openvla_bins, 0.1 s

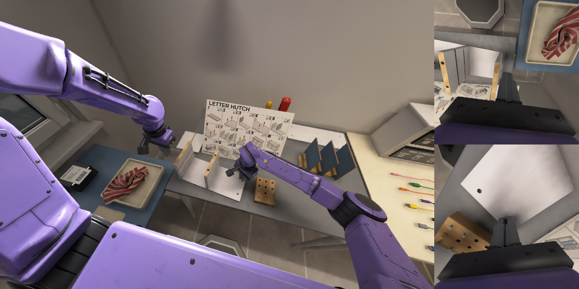R 127 162 712, 0 62 79, -64 -60 48, 6. L -202 31 584, 0 61 79, -93 -28 23, 0. Base. Head 14 52. Camera 698, 0 -62 -79

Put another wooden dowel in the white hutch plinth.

128 128 128 128 128 128 57 128 128 128 128 128 128 0 128 128 128 128 128
